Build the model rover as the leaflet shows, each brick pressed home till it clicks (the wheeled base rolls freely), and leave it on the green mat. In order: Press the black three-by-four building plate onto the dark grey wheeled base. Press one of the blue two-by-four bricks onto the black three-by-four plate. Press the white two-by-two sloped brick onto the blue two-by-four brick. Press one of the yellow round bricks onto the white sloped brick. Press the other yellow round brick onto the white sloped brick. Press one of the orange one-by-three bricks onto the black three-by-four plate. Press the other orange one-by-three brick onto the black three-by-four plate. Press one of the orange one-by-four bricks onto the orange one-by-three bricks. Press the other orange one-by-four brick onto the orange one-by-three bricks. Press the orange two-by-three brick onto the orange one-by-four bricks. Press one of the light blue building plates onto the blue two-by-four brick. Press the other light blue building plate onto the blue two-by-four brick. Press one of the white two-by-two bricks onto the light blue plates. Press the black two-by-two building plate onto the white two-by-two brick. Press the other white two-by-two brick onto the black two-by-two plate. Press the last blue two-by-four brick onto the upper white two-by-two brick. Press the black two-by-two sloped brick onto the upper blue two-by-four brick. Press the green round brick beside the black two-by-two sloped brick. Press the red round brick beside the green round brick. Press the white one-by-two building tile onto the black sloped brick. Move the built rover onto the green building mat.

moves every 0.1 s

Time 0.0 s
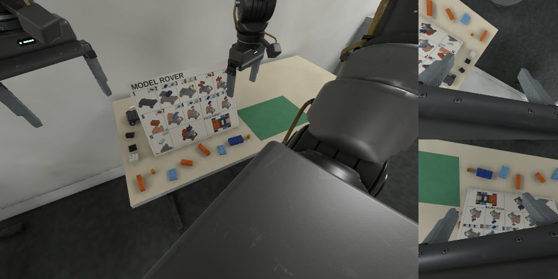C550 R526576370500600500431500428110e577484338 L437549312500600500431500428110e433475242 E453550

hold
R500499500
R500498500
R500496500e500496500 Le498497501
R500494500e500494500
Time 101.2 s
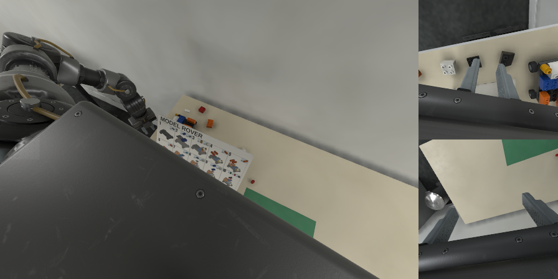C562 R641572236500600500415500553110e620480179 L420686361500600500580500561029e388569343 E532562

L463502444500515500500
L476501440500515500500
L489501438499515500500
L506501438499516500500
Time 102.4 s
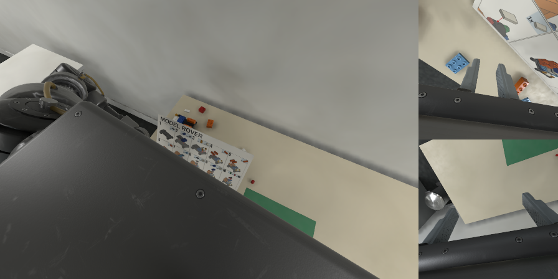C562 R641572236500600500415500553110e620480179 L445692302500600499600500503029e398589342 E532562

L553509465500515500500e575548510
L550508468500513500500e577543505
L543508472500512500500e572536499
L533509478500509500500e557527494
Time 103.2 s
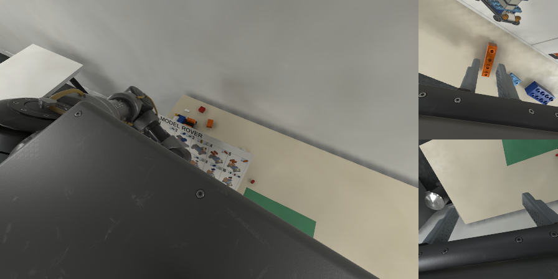C562 R641572236500600500415500553110e620480179 L468698287500600500598500482029e435610342 E532562

hold
hold
L500507500
L500515499
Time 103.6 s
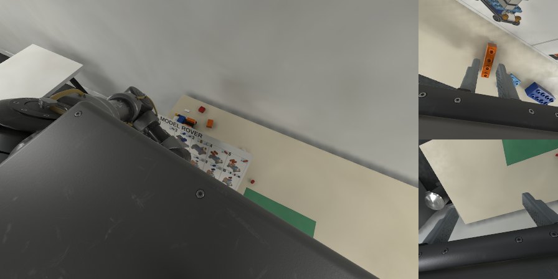C562 R641572236500600500415500553110e619480179 L468699287500600500598500482029e435611342 E532562

L500517499
L500513500
L500508501
L500505500
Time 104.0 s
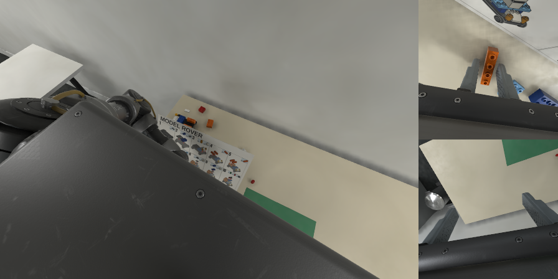C562 R641572236500600500415500553110e620480179 L468704287500600500598500482029e433612340 E532562

L500503499
hold
hold
L500499500500500500471
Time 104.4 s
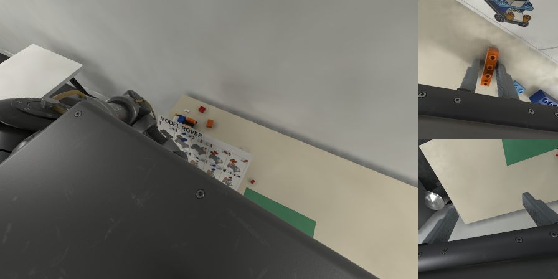C562 R641572236500600500415500553110e620480179 L468705286500600500598500482029e433612340 E532562

hold
hold
hold
hold
hold
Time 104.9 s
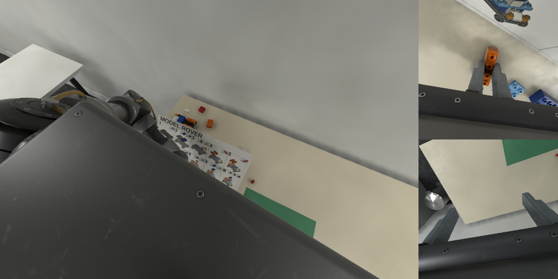C562 R641572236500600500415500553110e620480179 L468704286500600500598500482014e433612340 E532562

L500494500
L497488501
L482483508
L464483515500501501500
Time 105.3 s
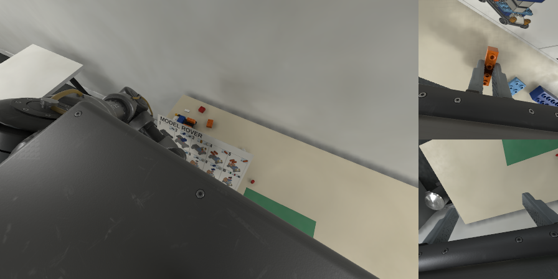C562 R641572236500600500415500553110e619480179 L463700288500600500598500482014e430610341 E532562

L447487521500502500500e435463508
L439491523500503500500
L435493525500503499500
L435492526500503499500
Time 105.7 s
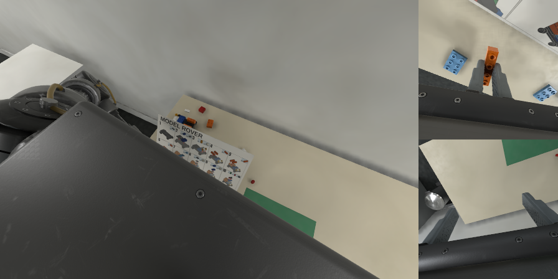C562 R641572235500600500415500553110e620480179 L441696297499600499598501478014e405595342 E532562

L436492528501503499500e429451477
L437492530501503500500e442452478
L440492536501503500500e456453482
L447492544500503500500
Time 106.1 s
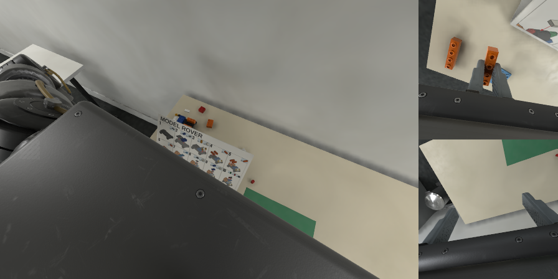C562 R641572236500600500415500553110e620480179 L417693310500600500597500474014e382577335 E532562

L459492553500503500500
L472492560500503500500
L489492565500502500500
L503492567500502500500
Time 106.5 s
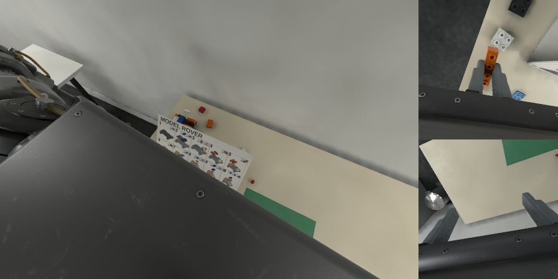C562 R641572236500600500415500553110e620480179 L408690333500600500596500471014e376566333 E532562

L516493566500503501500
L524493565500503501500
L532493562500503501500
L537493558500503500500e533508528
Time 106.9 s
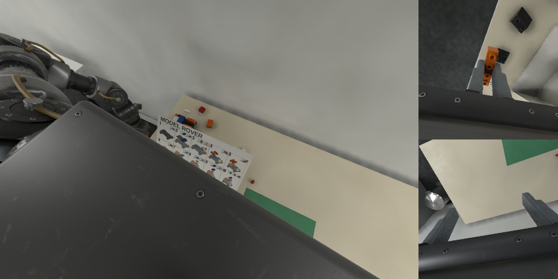C562 R641572235500600500415500553110e620480179 L418688357500600500594500467014e383567340 E532562

L543493554500503500500
L549493550500503500500
L556492541
L561492530500503501500
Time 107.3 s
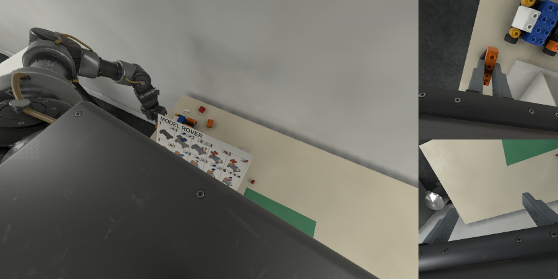C562 R641572235500600500415500553110e620480179 L437685375500600500593499464014e399570351 E532562

L566492517501503501500
L568494506501503500500
L565497499500503500500e547507516
L561500497e549507514
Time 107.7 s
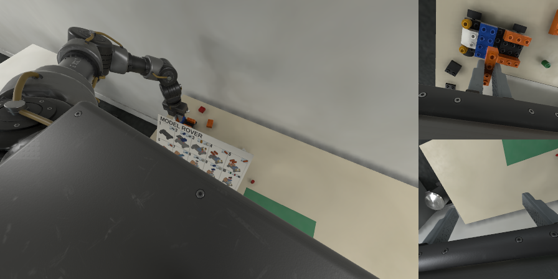C562 R641572236500600500415500553110e620480179 L462683378500600500592500460014e416574358 E532562

L550506497500502500500
L537511497
L520512498500501500500
L508510499
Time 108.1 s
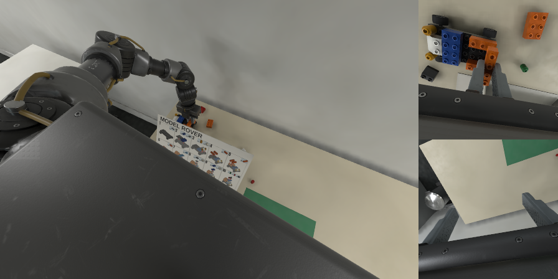C562 R641572235500600500415500553110e619480179 L475686377499600500591500459014e430578361 E532562

hold
hold
L500500500
hold
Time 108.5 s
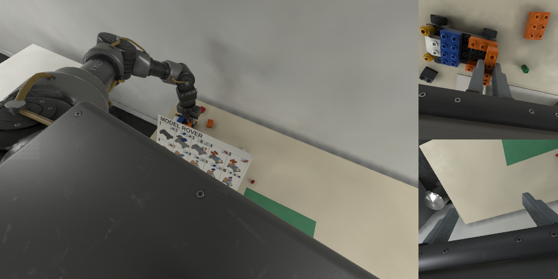C562 R641572236500600500415500553110e620480179 L475687377500600500591500459014e431578361 E532562

hold
L500501501
L500502501
L500503501
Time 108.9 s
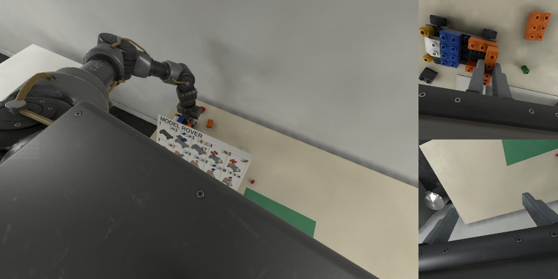C562 R641572236500600500415500553110e620480179 L475688377500600500591500459014e432579361 E532562

hold
hold
hold
L500502499500501500500
L500503499
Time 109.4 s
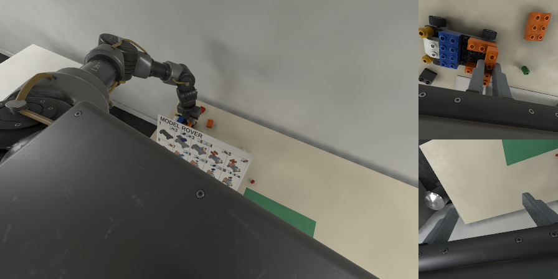C562 R641572236500600500415500553110e620480179 L475689377500600500591500458014e432579360 E532562

L501503500
L501501502
L501501502
hold
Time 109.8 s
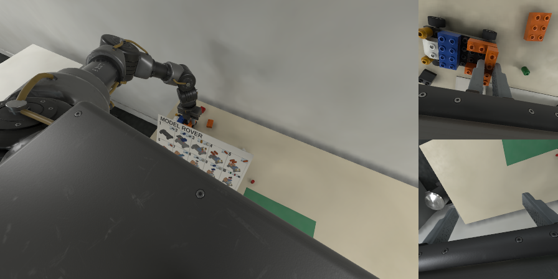C562 R641572236500600500415500553110e620480179 L476689377500600499591500458014e433580360 E532562

hold
L500500500
hold
hold
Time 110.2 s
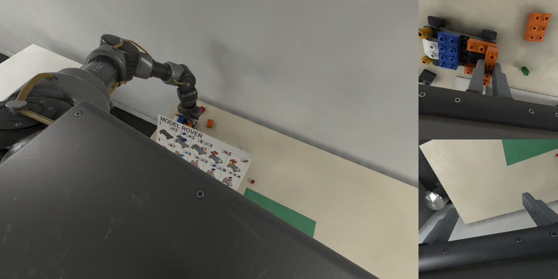C562 R641572236500600500415500553110e620480179 L476689377500600500591500458014e433580360 E532562

hold
L500502500
L500503500
L500504500
L499504500
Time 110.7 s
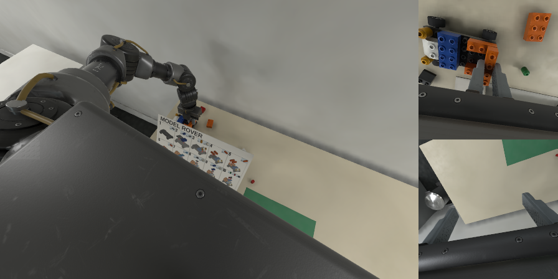C562 R641572236500600500415500553110e620480180 L476690378500600500591500458014e433580361 E532562

L499505500
L500505500
hold
hold
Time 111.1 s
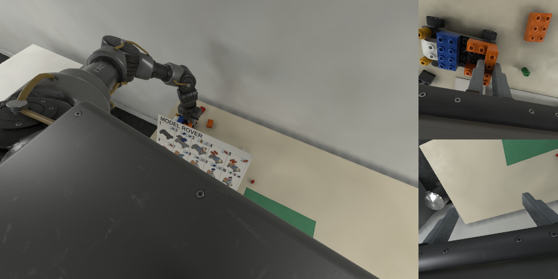C562 R641572236500600500415500553110e620480180 L476690378500600500591500458014e433580361 E532562

hold
L499504500
hold
L499503500
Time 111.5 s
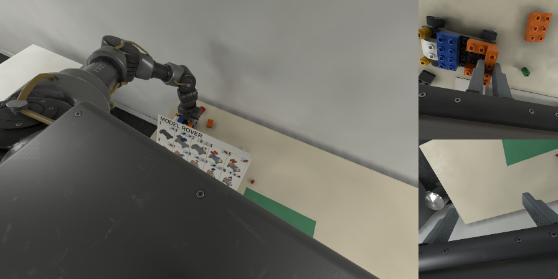C562 R641572236500600500415500553110e620480180 L476690378500600500591500458014e433580361 E532562

L500501500
L501500500
hold
L500500500500500500514
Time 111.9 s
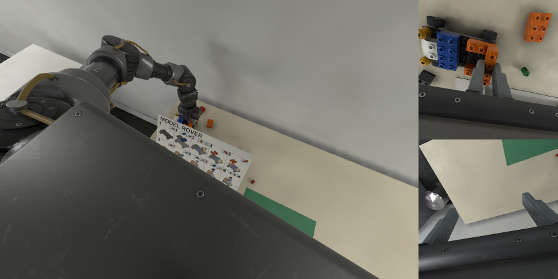C562 R641572235500600500415500553110e620480179 L476690377500600500591500458014e433580360 E532562

L500500500500500500507
hold
hold
L500498499
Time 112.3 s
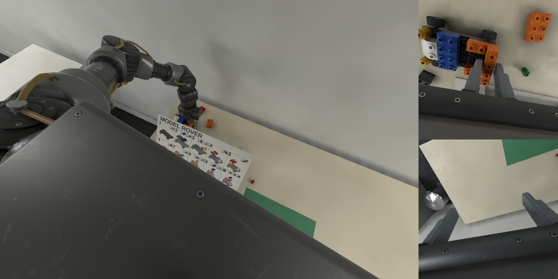C562 R641572236500600500415500553110e620480179 L476690377500600500591500458021e433580360 E532562

L500494499
L496486503501498500500
L489475509500495500500
L475473515500489500540
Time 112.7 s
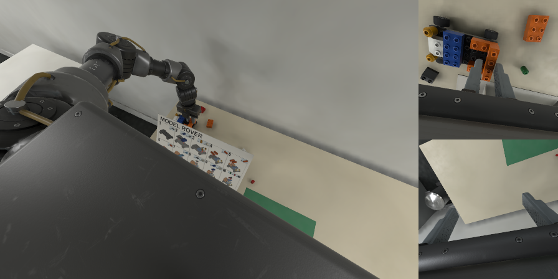C562 R641572236500600500415500553110e620480179 L474685378500600500592500460021e430577361 E532562

L458481521500482500540
L445494517500478500540
L438502508500476500540
L438507492500476500532
